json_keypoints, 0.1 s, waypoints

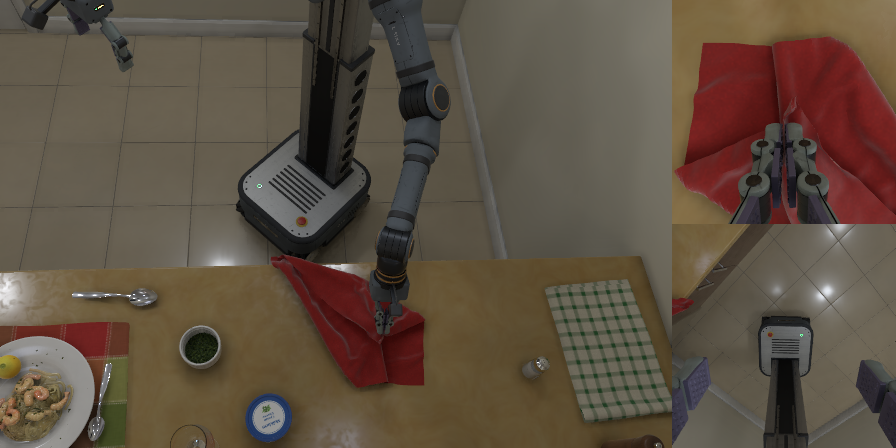R 607 27 527, 0 0 -100, 0 -100 0, 106. L 504 671 85, 33 33 -88, 71 -71 0, 1. Camera 918 759 1295, -39 -24 -89, -66 75 8
{"right": {"points": [607.0, 27.0, 646.6, 606.8, 89.8, 526.5, 606.9, -36.2, 526.7]}, "left": {"points": [464.4, 631.9, 191.0, 511.8, 663.6, 84.9, 497.0, 678.4, 84.8]}}

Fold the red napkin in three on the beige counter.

{"right": {"points": [607.9, 27.4, 646.6, 607.6, 90.2, 526.5, 607.7, -35.8, 526.7]}, "left": {"points": [463.4, 631.7, 192.0, 510.8, 663.8, 86.0, 496.0, 678.6, 86.0]}}
